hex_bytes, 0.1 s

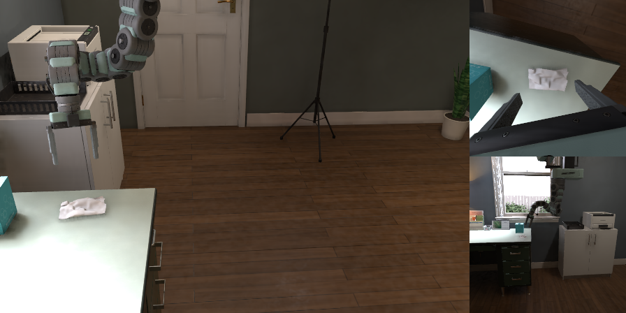R -476 666 1164, 9 94 -32, 85 9 51, 108. Base. Camera 1565, 1 49 87, 100 -2 0

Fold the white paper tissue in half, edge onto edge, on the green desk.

800800800800800800039800800800
